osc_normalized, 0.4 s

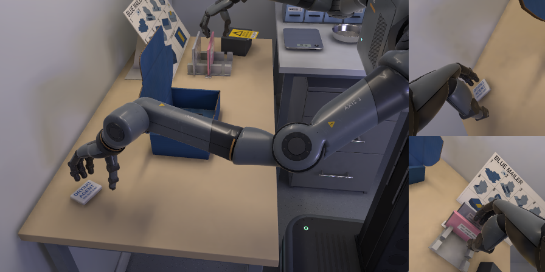R 568 -421 149, 0 0 -100, 99 12 0, 47, tips 17 15 123, 26 78 124, 6 78 124, -15 78 121. L 763 290 63, 9 19 -98, -92 39 -1, 69, tips 16 -4 123, 27 -89 125, 6 -89 125, -16 -89 121. Base. Camera 383 866 699, 14 -76 -63, -99 -16 -3

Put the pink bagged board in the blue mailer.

[0.000, 0.000, 0.000, 0.001, 0.003, -0.001, 0.02, 0.000, 0.000, 0.000, 0.000, 0.000, 0.000, 0.000, 0.000, 0.000, 0.000, 0.000, 0.000, 0.000, 0.000, 0.000, 0.000, 0.000, 0.000, -0.43, 0.000, 0.000, 0.000, 0.000, 0.000, 0.000, 0.000, 0.000, 0.000, 0.000, 0.000, 0.000, 0.228, 0.000, 0.002]
